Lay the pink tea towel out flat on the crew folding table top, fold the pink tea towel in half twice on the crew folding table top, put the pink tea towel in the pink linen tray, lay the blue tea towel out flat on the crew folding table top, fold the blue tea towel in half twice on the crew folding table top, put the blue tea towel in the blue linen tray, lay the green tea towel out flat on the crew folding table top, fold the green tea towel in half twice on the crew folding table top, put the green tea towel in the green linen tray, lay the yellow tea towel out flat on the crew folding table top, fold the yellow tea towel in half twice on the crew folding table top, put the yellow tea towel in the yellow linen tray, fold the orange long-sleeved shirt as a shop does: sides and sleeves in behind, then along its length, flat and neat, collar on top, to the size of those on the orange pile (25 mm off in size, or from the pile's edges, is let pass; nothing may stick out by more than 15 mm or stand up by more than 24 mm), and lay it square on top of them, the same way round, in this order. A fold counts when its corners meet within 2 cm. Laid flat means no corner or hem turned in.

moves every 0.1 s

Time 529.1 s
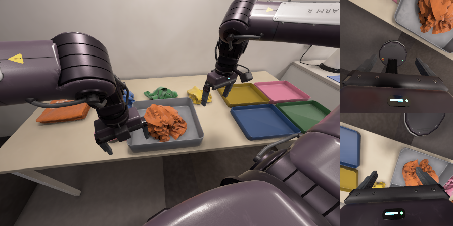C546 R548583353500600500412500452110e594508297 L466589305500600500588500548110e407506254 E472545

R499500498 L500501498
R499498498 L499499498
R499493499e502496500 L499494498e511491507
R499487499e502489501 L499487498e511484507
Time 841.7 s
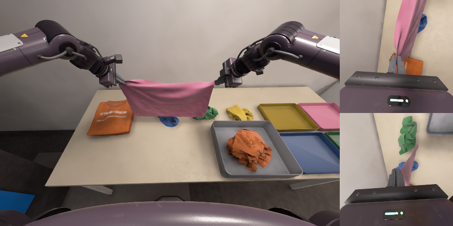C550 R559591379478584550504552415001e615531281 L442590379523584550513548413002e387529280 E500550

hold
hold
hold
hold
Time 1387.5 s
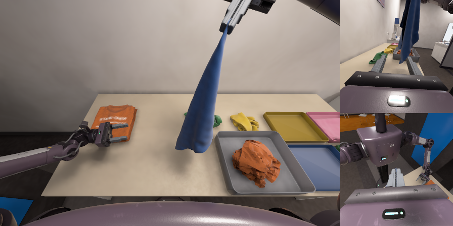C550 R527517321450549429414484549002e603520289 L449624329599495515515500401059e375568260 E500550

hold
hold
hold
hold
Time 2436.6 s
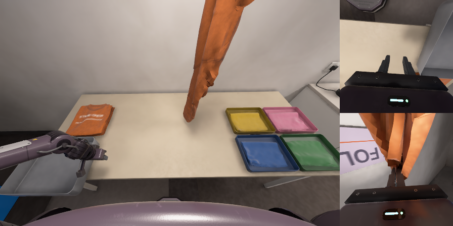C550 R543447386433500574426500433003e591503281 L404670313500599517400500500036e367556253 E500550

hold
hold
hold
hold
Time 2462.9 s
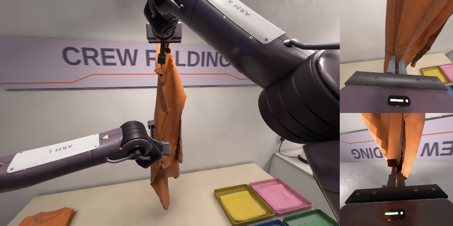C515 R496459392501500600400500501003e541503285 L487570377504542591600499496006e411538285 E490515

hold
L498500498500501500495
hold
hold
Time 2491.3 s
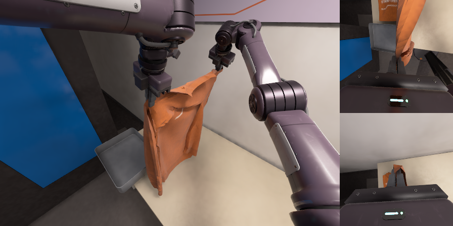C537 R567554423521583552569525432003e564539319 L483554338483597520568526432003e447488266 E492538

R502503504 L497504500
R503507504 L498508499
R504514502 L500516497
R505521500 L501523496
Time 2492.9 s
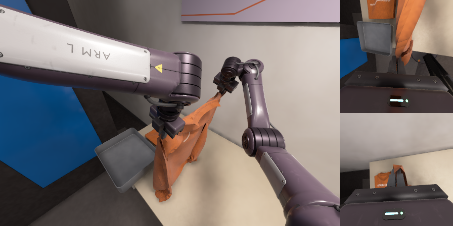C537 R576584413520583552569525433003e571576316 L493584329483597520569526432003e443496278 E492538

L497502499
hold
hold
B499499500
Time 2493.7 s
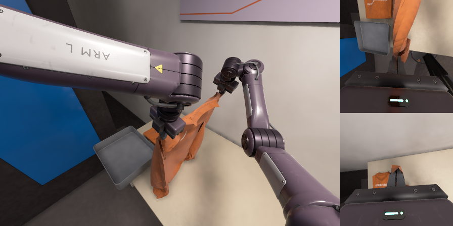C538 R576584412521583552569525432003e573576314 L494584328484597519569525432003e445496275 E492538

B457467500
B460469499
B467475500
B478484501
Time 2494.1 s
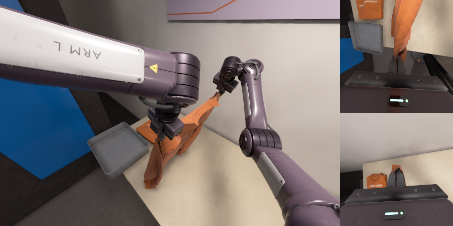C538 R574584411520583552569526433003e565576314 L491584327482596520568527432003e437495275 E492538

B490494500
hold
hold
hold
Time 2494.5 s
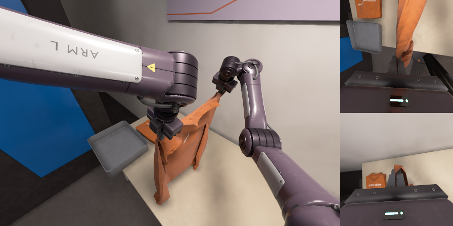C538 R574584411521583552569525433003e568576314 L491584327483597520569526432003e440495274 E492538

hold
hold
hold
hold
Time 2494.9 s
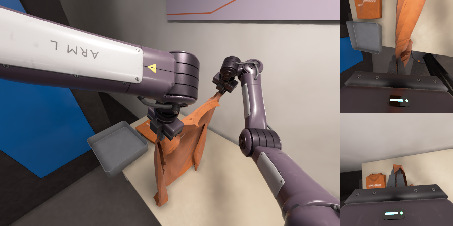C538 R574583411520583552569525433003e567576314 L491584326483597520568526432003e439495275 E492538

hold
hold
R499500500500500500500 L499501500500500500500
L499501500 E503502
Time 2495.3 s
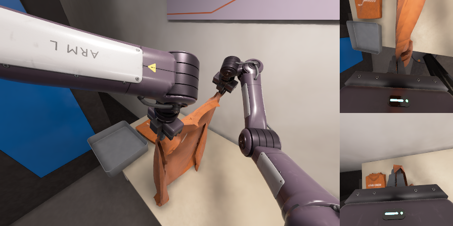C538 R574584411520583552569525433003e567576314 L492584326483597520568526432003e439495274 E492538

E515513
E530526
E535530
E525522
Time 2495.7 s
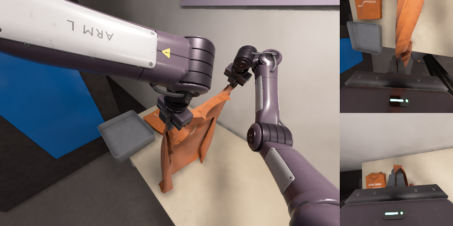C542 R590582404525583549563525426003e574575308 L501582328486597522562526426003e444493281 E497543

hold
hold
hold
hold
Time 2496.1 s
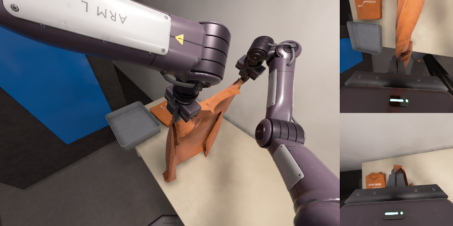C545 R598581400527583548559525424003e578574305 L505581328486597522558526423003e446493284 E500545

hold
hold
hold
hold
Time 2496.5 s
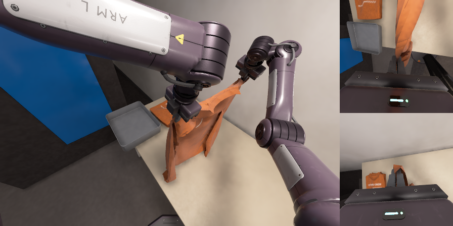C545 R598581400527583548559525424003e578574305 L505581328486597522558526423003e446493284 E500545

hold
hold
hold
hold
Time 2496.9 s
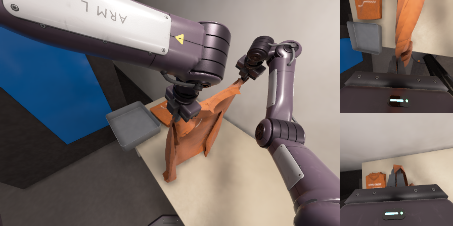C545 R598581400527583548559525424003e578574305 L505581328486597522558526423003e446493284 E500545

hold
hold
hold
hold
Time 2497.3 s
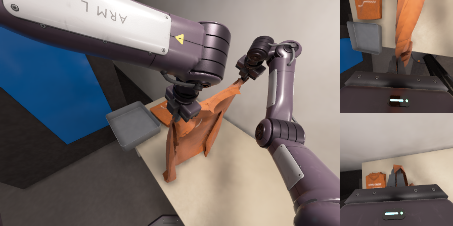C545 R598581400527583548559525424003e578574305 L505581328486597522558526423003e446493284 E500545

hold
hold
hold
hold
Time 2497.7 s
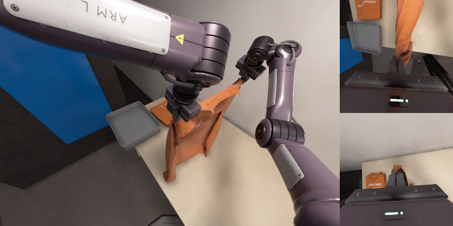C545 R598581400527583548559525424003e578574305 L505581328486597522558526423003e446493284 E500545

hold
hold
hold
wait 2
R501499502 L496500501499502501500
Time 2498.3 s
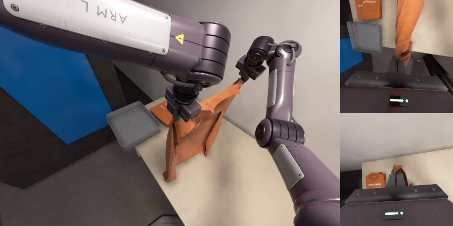C545 R598581400527583548559525424003e578574305 L505581328486597522558526423003e446493284 E500545

R500497503 L496498502499505502500
R499493504e503497500 L495494503498509503500
R498489504e502496500 L494491503497513504500
R497487505e503492501 L493489504497516504500
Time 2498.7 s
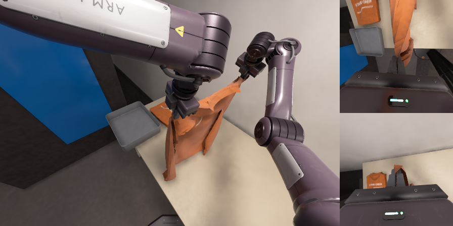C545 R597578402527583548559525424003e577573306 L504578330486597522543526414003e446492282 E500545

R497486506 L493488504497517504500
R497487505 L494488504497518504500
R498486505 L495487505497518505500
R498487506 L494487505497518505500
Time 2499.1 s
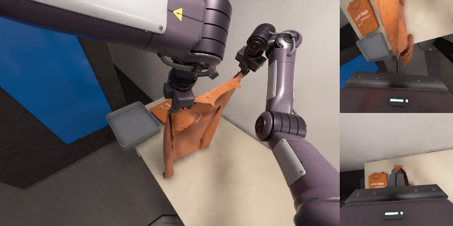C545 R595572404527583548559525424003e576568308 L503572332487597522518524405003e446489278 E500545

R499487506 L494488505497518505500
R498487506 L494488505497518505500
R497486506 L494488504497518505500
R497486506 L495488505497518504500e511499493
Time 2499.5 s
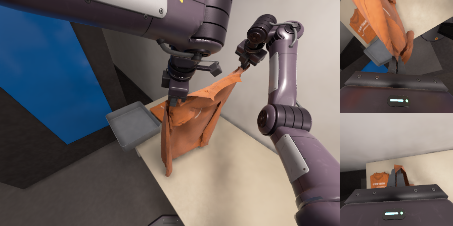C545 R594566406527583548559525423003e575562309 L502566334487597522490521403003e447486274 E500545

R498486506e506482501 L495488506497518504500e511499494
R498486506e506482500 L494488506497518505500e513497492
R498486505e505484500 L494488505497518505500e513498493
R498488505 L495489504497518505500e513500496
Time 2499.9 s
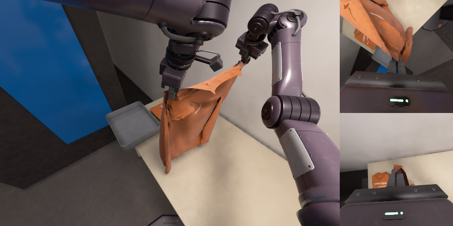C545 R593560408527583548559525423003e575555310 L501560336487597522464516408003e448485272 E500545

R498487505 L495488505497518505500
R498487506 L494489505497518505500
R498488506 L494490504497516504500e513499494
R499491504 L494493503498512503500e511501499
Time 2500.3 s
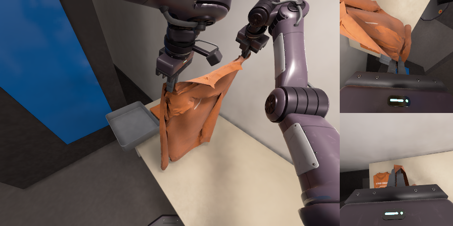C545 R591555409527583548559525423003e574549310 L500555338487597522444511418003e450484270 E500545

R500495503 L495497502498508503500e510501500
R500499502 Le511501500
hold
hold
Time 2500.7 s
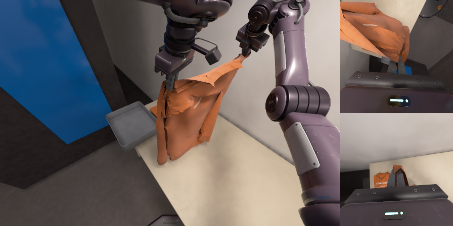C545 R591554409527583548559525423003e574548310 L500554339487597522438509422003e450485270 E500545

hold
hold
hold
hold
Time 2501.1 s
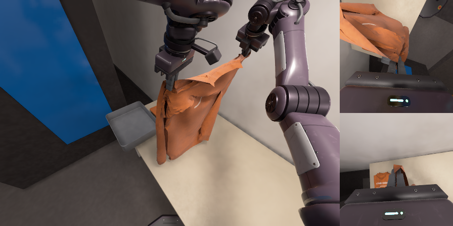C545 R591554409527583548559525423003e574548310 L500554339487597522438509422003e450485270 E500545

hold
hold
hold
hold
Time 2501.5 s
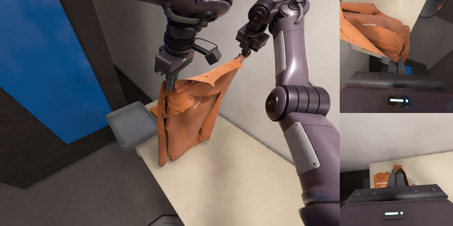C545 R591554409527583548559525423003e574548310 L500554339487597522438509422003e450485270 E500545

hold
hold
hold
L496502500500498500500
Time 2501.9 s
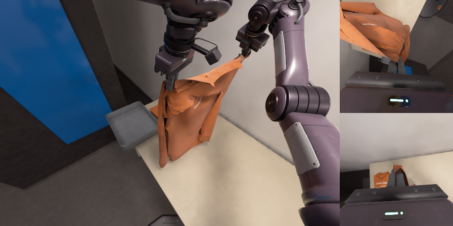C545 R591554409527583548559525423003e574548310 L500554339487597522438509422003e450485270 E500545

L496502500500495499500
L496502499501491499500
L496502499501487498500
L496502499501484497500
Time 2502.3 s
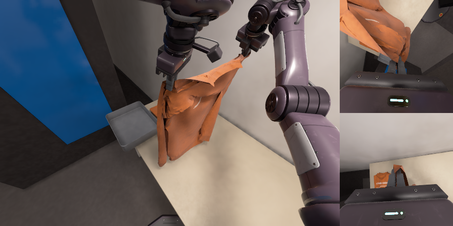C545 R591554409527583548559525423003e574548310 L500554338487597523452514413003e449485271 E500545

L495502499502483497500
L495502499502482497500
L495502499501482496500e509501498
L496502499502482496500e510499495
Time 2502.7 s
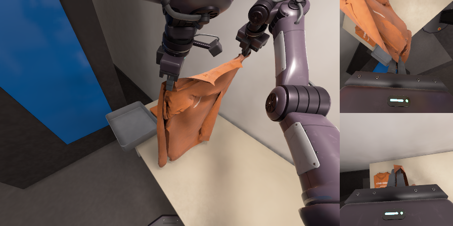C545 R591554409527583548559525423003e574547310 L499554338487597522478519404003e449485273 E500545

R501500501 L496502499502482497500e509500498
L496501499502482497500e508501501
L496501500502482496500e509500498
L495502500502482496500e509499496
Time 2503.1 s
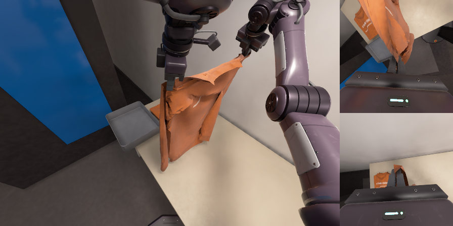C545 R591554409527583548559525423003e574548310 L499554338487596523505523403003e448485272 E500545

L495502499502482496500e509500498
L496501499502481496500e508501501
L496502499502481497500e509501499
L496502500502482497500e510499497
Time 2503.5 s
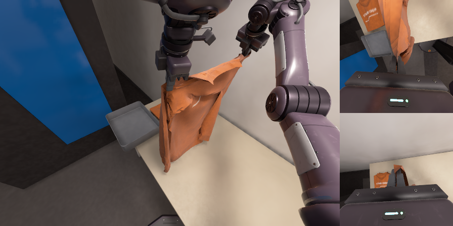C545 R591554410527583548559525424003e574548310 L499554338486596523532526409003e448485272 E500545

L496502500502482496500e509500498
L496502499502483496500
L496502498501484497500
L496502499501487498500
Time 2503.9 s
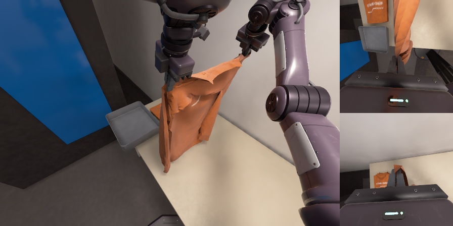C545 R591554409527583548559525423003e574548310 L499554337487597522554526420003e447485273 E500545

L496502500500492499500e510499497
L496502500500496500500e511499496
Le510500497
hold
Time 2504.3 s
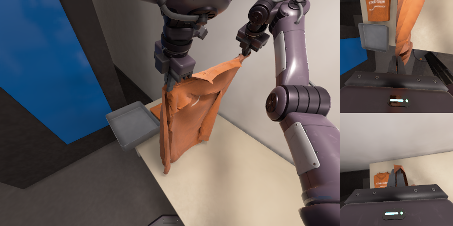C545 R591554410527583548559525423003e574548310 L499554337486596522558526423003e447485272 E500545

hold
hold
B499499500
B495496500
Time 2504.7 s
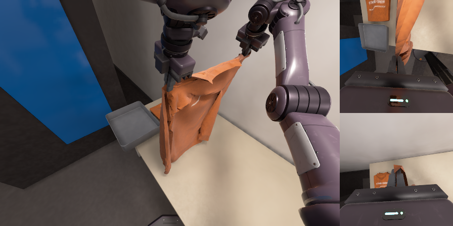C545 R591554409527583548559525423003e574547310 L499554337486597522558526423003e447485272 E500545

B488491500
L498501498 B482487500
B477482500
B471478500
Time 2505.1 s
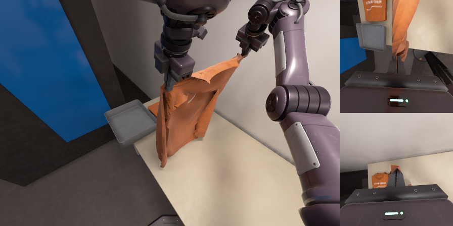C544 R591553410527583548559525423003e572547313 L498553338486596523558527423003e445485276 E500545

B465474500
B461471500
B458468501
B454465501
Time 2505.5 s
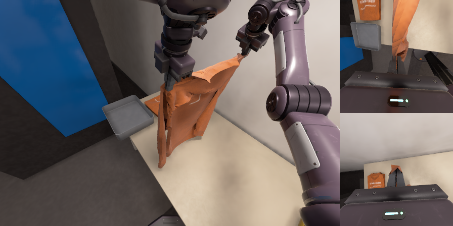C545 R592554409528583548560524423003e575547310 L499554337487597522558525423003e449485273 E500545

B450462500
B446460499
B445458499
B444458500
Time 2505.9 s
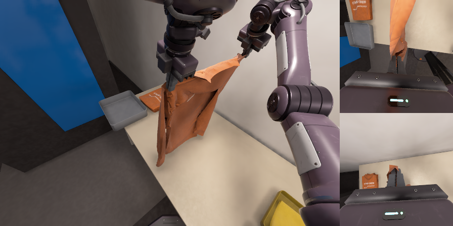C544 R593553410527583549559525424003e576547312 L500553338486596523558527423003e451485274 E500545

B444458501
B444457501
B445457500
B445459500
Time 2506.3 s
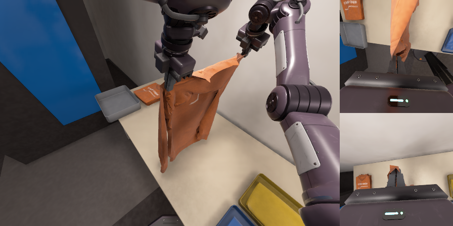C545 R591554409527584548559525423003e571546312 L498554337486597522558526423003e445485274 E500545

B447461500
B449462500
B453464500
B457467501
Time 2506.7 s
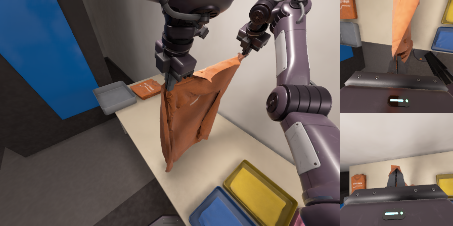C545 R592553409527583548560525424003e577546308 L499554337487597522558526423003e451484270 E500545

B461470500
B465474500
B470477500
B475481500
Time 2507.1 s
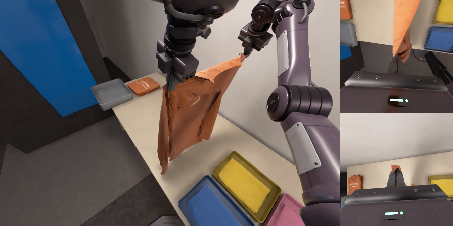C545 R593553409527583548559525424003e574547310 L500553336486596522558526423003e448484272 E500545

B481486500
B487491500
B494496500
hold
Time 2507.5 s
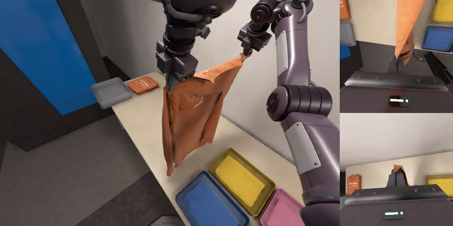C545 R593553409527583548559525424003e576547308 L500554337486597522558526423003e450484270 E500545

hold
hold
hold
hold
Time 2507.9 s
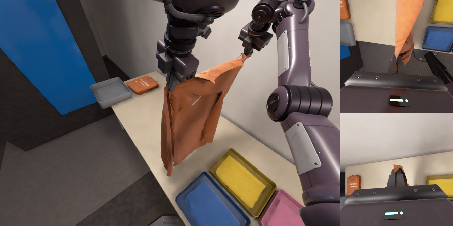C545 R593553408527583548559525423003e577547307 L501554336486597522558526423003e451484269 E500545

hold
hold
hold
hold
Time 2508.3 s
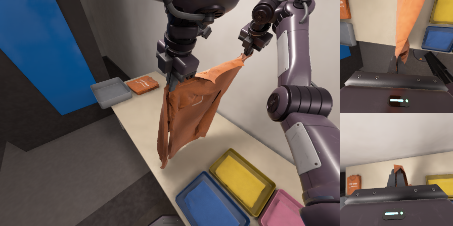C545 R593553408527583548559525423003e577547308 L500553336486597522558526423003e451484269 E500545

R498499497 L498500499500500500500
hold
hold
hold
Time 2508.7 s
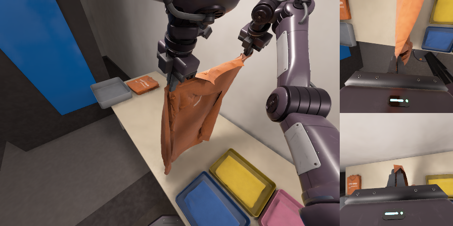C545 R593553408527583548559525423003e577547307 L501554336487597522558526423003e451484269 E500545

hold
hold
R500498498
hold
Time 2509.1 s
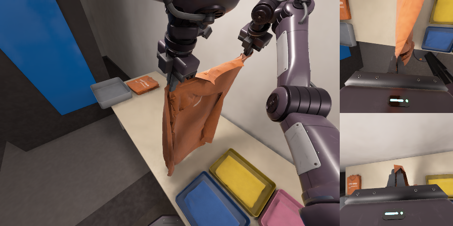C545 R593553408527583548559525423003e577547307 L501554336487597523558526423003e451484269 E500545

hold
L497499497
hold
hold
